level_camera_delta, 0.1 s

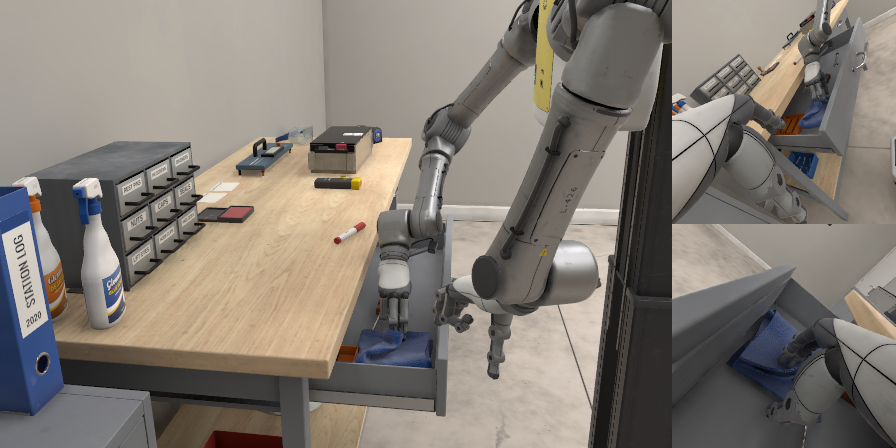R 120 657 1241, -2 99 -14, -14 -14 -98, 54, tips 13 16 134, 25 85 135, 6 86 136, -11 43 71. L 187 470 842, -13 97 22, 49 26 -83, 104, tips 9 10 133, 25 -111 135, 7 -112 135, -11 -44 71. Camera 688, -1 32 95, 100 3 0

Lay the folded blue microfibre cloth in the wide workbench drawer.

R501495514499500500500t500500500i500499500m500500499r500500500 L500500500t500500500i500499500m500500500r500500500
